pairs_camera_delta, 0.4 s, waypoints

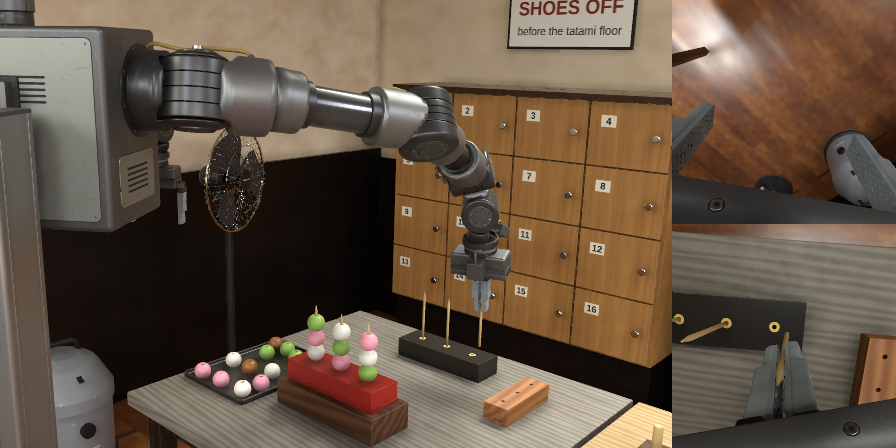R 295 164 1526, 9 92 39, 89 11 -44, 4. L -414 -15 1734, -1 97 22, -99 -4 15, 110. Camera 658, 1 -97 -23

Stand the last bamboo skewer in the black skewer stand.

R: position x=-11 y=+14 z=+17 rotation rx=+0.4 ry=+0.0 rz=+0.2 grip=-4 | L: position x=+0 y=+0 z=-1 rotation rx=+0.0 ry=-0.1 rz=+0.0
